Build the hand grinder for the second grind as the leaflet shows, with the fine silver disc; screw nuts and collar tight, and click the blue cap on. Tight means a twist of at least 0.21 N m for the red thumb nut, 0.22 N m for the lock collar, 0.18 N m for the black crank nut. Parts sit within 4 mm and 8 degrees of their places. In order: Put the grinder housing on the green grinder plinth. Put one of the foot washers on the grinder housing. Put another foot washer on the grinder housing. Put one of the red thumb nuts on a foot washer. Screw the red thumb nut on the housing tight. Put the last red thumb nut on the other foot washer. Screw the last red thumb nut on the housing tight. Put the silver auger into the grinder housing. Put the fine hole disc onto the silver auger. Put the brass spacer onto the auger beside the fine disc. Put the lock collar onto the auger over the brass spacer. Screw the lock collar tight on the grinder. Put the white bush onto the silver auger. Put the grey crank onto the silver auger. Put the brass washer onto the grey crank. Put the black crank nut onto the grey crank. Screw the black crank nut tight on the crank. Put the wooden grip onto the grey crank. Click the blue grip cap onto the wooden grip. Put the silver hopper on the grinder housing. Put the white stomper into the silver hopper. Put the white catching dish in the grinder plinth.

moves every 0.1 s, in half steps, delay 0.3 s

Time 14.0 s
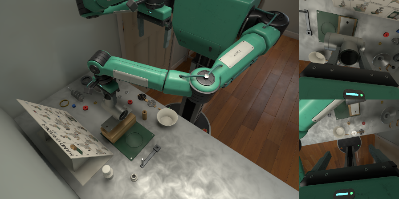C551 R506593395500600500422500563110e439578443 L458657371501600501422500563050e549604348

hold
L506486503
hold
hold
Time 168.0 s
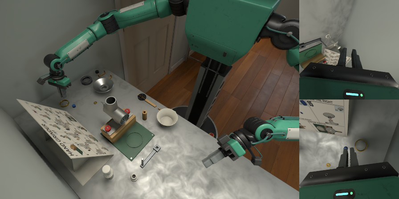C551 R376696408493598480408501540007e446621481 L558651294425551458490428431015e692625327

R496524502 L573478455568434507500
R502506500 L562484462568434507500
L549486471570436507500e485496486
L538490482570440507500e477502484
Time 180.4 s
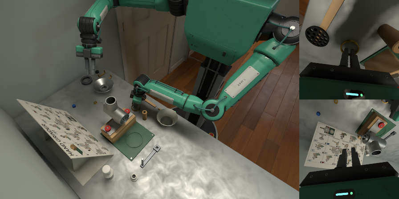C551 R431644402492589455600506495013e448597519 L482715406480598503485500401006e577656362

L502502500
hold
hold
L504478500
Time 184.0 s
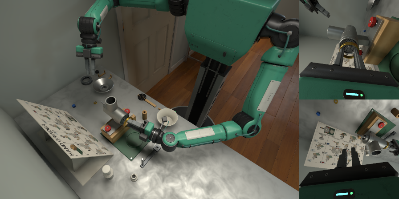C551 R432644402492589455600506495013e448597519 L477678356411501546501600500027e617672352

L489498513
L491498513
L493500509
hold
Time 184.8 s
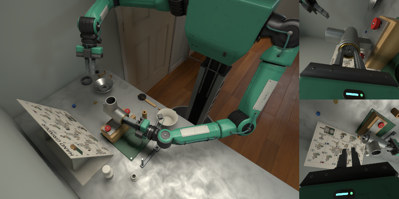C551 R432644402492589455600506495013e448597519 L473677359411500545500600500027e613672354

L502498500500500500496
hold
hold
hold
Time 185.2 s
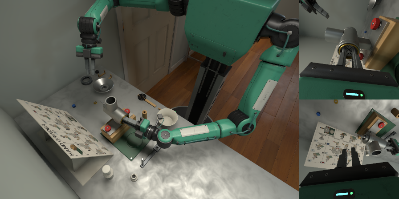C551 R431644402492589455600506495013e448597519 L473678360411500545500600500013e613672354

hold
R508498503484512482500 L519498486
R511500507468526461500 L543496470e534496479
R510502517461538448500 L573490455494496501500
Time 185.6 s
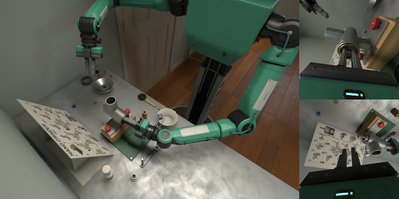C551 R432644402492589455600506495013e448597519 L473678360411500546500600500013e613672354

R512504525459548442500 L594482447487494505500
R509506535462556438500 L608478444482496504500
R504508541466560438509 L611474451476502502500e601478456
R498514544472564439500 L613474455466512495500e597454435
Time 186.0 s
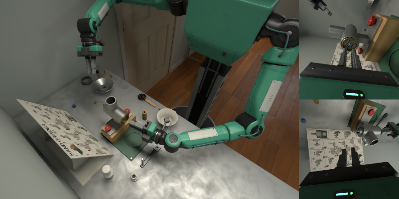C551 R433645405507574433591468473013e454593531 L486676351410501543499600495013e627672350

R494520546476566439510 L615478457457520488500e592434425
R489522547480570442500 L617480457451522483500e590420424
R487522547482572442508 L621480458450522481500e587412430
R487520547482570442500 L623478454450522477500e584406440
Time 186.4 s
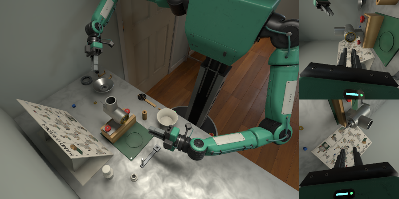C551 R433648414500555417546426451031e462585542 L511671341413516547502596471013e649663337

R483522549482570442507 L623476450450518475500e581402452
R481522548482570442500e509480507 L622476450452514473500e580402464
R481526550481570444507 L622476450453512471500
R479530550487570446500 L619476451455508469500
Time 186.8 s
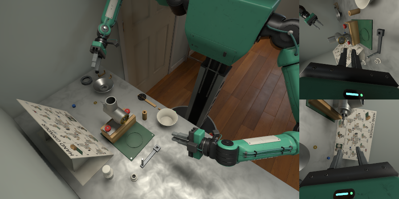C551 R429653424478549416482413455046e466580547 L536667331425547547510578438013e669643325

R477534554497572449508 L617476451455502469500
R476540556503572450500 L618474449455498469500
R476542556505570448508 L618472447455494469500
R473542554505570448500 L612472447456488474500
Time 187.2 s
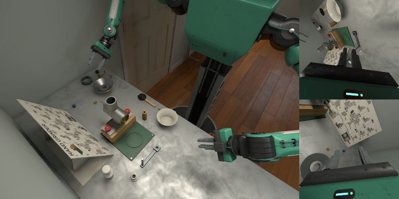C551 R423660435456555429432428486061e467575547 L562662320441575529520549415013e686622322

R473540554505570450509 L602474446458482478500
R475540552507568452500 L579478455465480487500
R475542550507568452509 L553484469474480497500
R473544546509568451500 L528492485486486503500
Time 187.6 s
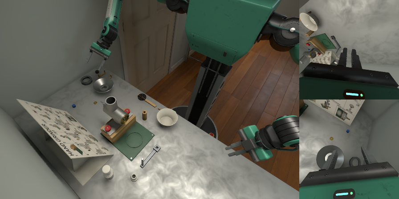C551 R417669446450575457413458527078e464575544 L585656309456590498534514407013e701604327

R472542543511570449509
R472544537511572449500 L500498500
R473546533513572451500
R465548531512568459500
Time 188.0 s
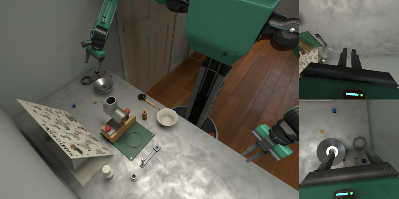C551 R411678456467593485427485567096e461584541 L593654305458589483543503410013e707597330

R453552528509560469500
R442562518504550482500e481576448
R437570508499542492505e483568446
R452562499494528497500
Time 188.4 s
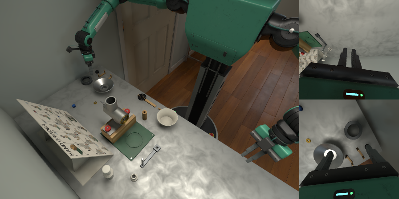C551 R403689463495600502466496594096e456602533 L592654305458589483543503410013e707597330

R476548498494514501500
R494524499498506502497
R500506502500502502500
hold
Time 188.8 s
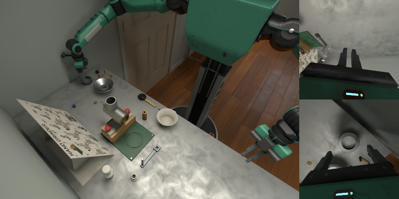C551 R393703463501600500488500599101e454613524 L592654305458589483543503410013e707597330

hold
R502498500
hold
hold
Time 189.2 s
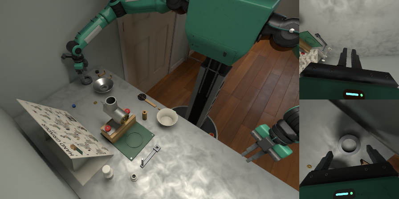C551 R393704463500600500489500599098e454614524 L592654305458589483543503410013e707597330

R502516502
R502534500
R502542500
R502540500
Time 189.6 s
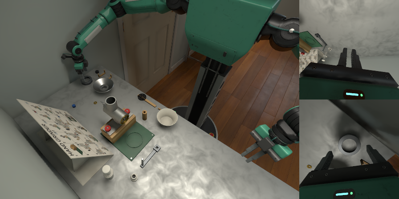C551 R392705463500600500489500599098e454614523 L592654305458589483543503410013e707597330

R502534502
R502526502
R502514502
hold
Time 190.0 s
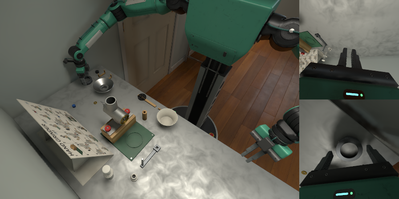C551 R393715463500600500489500599098e454619521 L592654305458589483543503410013e707597330

hold
R502498500500500500460
R502498500500500500460
R502498500500500500460
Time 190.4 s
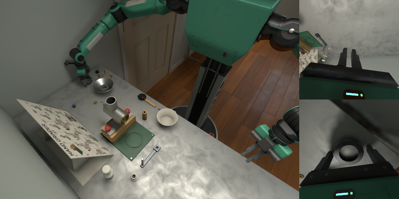C551 R393717463500600500489500599098e454621520 L592654305458589483543503410013e707597330

R502496502500500500460
R500496502500500500490
R500496500500500500490
R502496500500500502490
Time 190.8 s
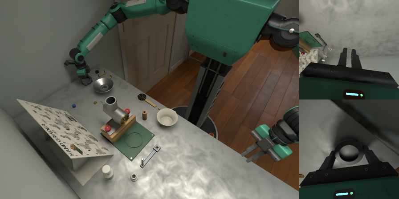C551 R393717463500600500489500599079e454621520 L592654305458589483543503410013e707597330

hold
R502498502500500500500
hold
R502496500
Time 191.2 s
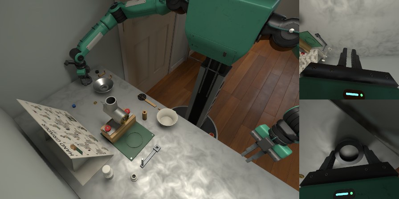C551 R392717463500600500489500599079e454621520 L592654305458589483543503410013e707597330

hold
hold
hold
hold
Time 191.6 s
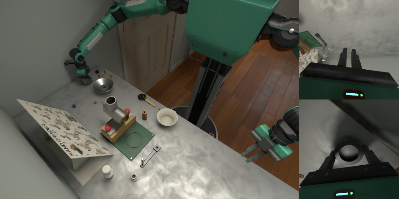C551 R392717463500600500489500599079e454621520 L592654305458589483543503410013e707597330

hold
hold
R500496500
hold
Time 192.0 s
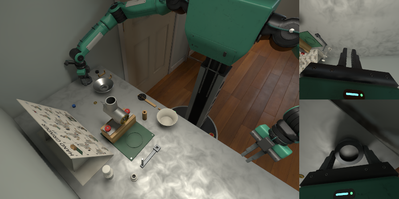C551 R392717463500600500489500599079e454621520 L592654305458589483543503410013e707597330

hold
hold
R504470500
R506444499
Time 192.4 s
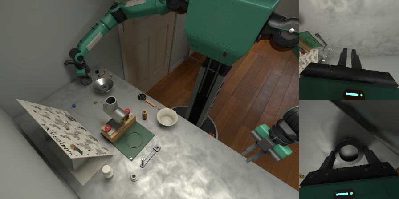C551 R392717463500600500489500599079e454621520 L592654305458589483543503410013e707597330

R519428488
R541424472
R563424452
R582428438
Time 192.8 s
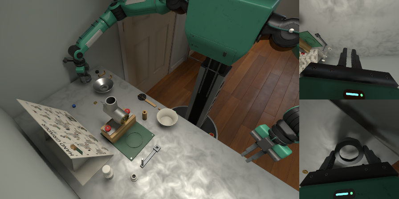C551 R394708462500600500489500599079e454616523 L592654305458589483543503410013e707597330

R593436431500498500500
R598444427500494500500
R600452423500488498500
R600460419498484498500e491520471
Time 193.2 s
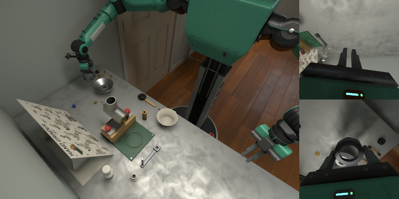C551 R410693450499600500488500599079e454609527 L592654305458589483543503410013e707597330

R600468419498480498500e490528463
R600472421500480500500e488534455
R602476424500480500500e489542445
R604480422500478500500e490548437
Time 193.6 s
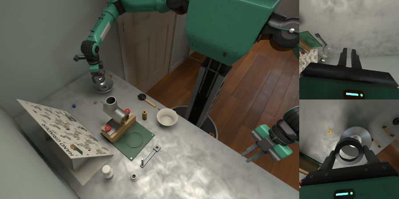C551 R431684433500600500477500597079e453612522 L592654305458589483543503410013e707597330

R604486424500478500500e491550427
R602488426500478500500
R600492423500476498500
R598496421500476498500
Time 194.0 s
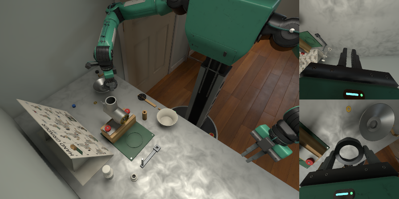C551 R453681416499600500462499593079e451622509 L592654305458589483543503410013e707597330

R600500419498476500500
R600502419498476500500
R602506420500474500500
R602510420500474500500e527536384
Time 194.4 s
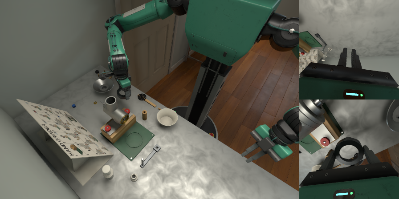C551 R474680399500600500446500584079e452633489 L592654305458589483543503410013e707597330

R606516420498472500500e535532385
R604518420498472500500e541528387
R602524420498472500500e549526390
R600528421498470500500e555522395
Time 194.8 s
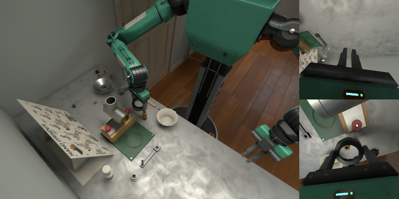C551 R497683381499600500431499572079e458642464 L593654305458589483543503410013e707597331

R598536425500468498500e560518401
R593542429500468498500e563514410
R591550433498464500500e564512418
R586556440498462500500e565512428
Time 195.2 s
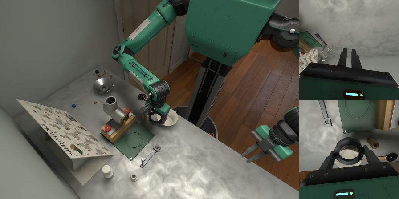C551 R518690363500600501416499555079e470647442 L593654304458589483543503410013e707597331

R575564449498462500500e560510442
R560566462498462500500
R536558479498470498500
R515542493498484498500
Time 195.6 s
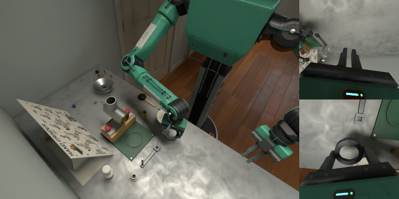C551 R537703350499600501405499530079e484649426 L593654304458589483543503410013e707597330

R500524502498494500500
hold
hold
hold
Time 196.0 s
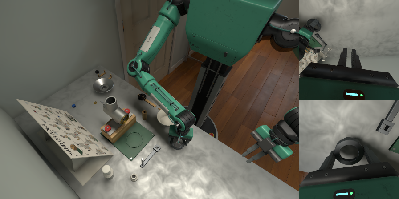C551 R542713346500600500401500515079e489651423 L593654305458589483543503410013e707597330

hold
hold
R500498504
hold
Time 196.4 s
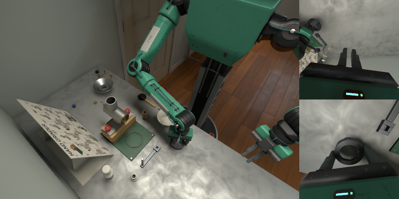C551 R542713346499600500401500515079e489651423 L593654304458589483543503410013e707597330

R500498504
hold
hold
hold
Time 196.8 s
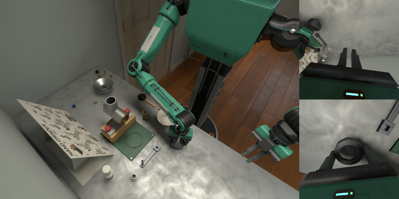C551 R542713347499600500401500516079e489652423 L593654305458589483543503410013e707597330

R498504504
R498512504
R498514504
R500512504500498500514
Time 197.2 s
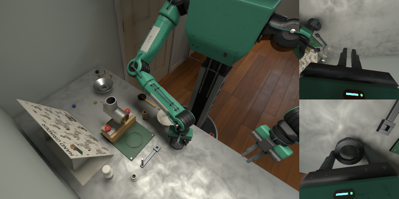C551 R542714347499600500401500515079e489652423 L593654305458589483543503410013e707597330

R500508504
hold
R500498502
R500498502
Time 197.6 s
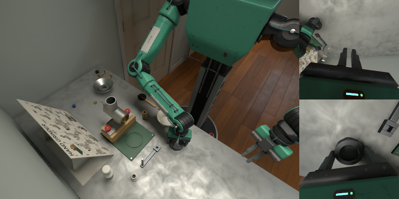C551 R542717347499600500401500515093e489653424 L593654305458589483543503410013e707597330

hold
hold
R500470504 L489508513510482497500
R498440502498498498500 L473520528521462494520
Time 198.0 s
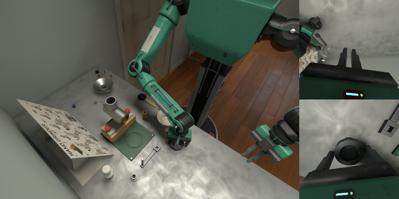C551 R542717347499600500401499515093e490653424 L593654305458589483543503410013e707597330

R488420499488490495500 L450538543527448493500
R474414497479482492500e444468521 L432552558527444491526e406602457
R448404499476480496500 L421558567525446488500e389604459
R424396499482484498500 L419558568521448490518e384604473
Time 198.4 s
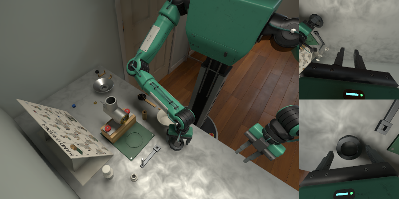C551 R541707346501600496401502512093e485650424 L587659309464592485564512424033e699608325

R410398499484488500500 L419560570519448490500e379602486
R405402501486492503500 L419558570519450490518
R403404501485498505500 L419560570517450490500
R404404499485502505500 L421564571515448489509
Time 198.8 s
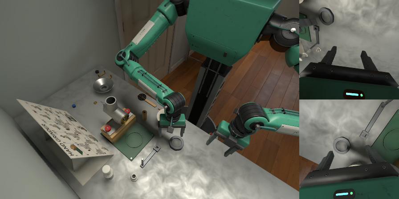C551 R529688346505598483400505500093e474643429 L572671321475596489586517453071e681625320

R400406498486504503500 L421566569513446487500
R394408498486506503500 L423566565512446485500
R394410498486508503500 L436568554509446487500
R396408498486510501500 L456568544507448487500
